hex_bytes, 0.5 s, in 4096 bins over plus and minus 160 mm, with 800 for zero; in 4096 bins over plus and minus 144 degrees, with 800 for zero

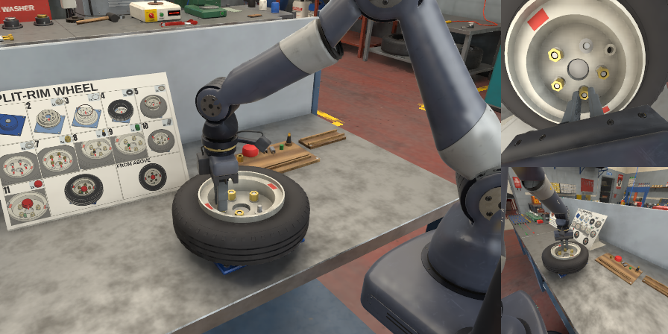R -54 487 737, 0 100 0, 27 0 -96, 16. Base. Camera 573, 1 48 88, 100 -2 0

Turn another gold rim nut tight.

7FE7FC801800800806B6D800800800
